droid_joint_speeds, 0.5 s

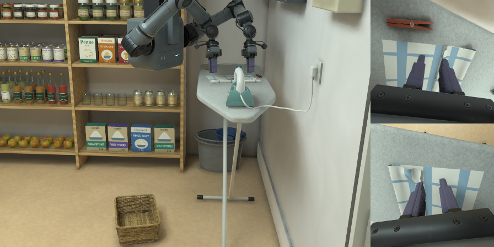R joints 139 -14 -103 108 -69 34 157, 315 79 926, 19 -21 -96, -76 59 -27, 29. L joints 133 51 -123 119 -63 19 20, 471 218 924, 19 -21 -96, 64 -72 28, 29. Torso joints 396. Base. Camera 1482 -1874 1383, -54 78 -32, 82 57 1

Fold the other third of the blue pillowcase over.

[-0.07, -0.01, 0.21, -0.06, 0.10, 0.07, 0.17, 0.70, 0.21, 0.06, -0.09, 0.09, -0.34, 0.20, -0.11, 0.70, 0.001, 0.000, 0.000, 0.000]
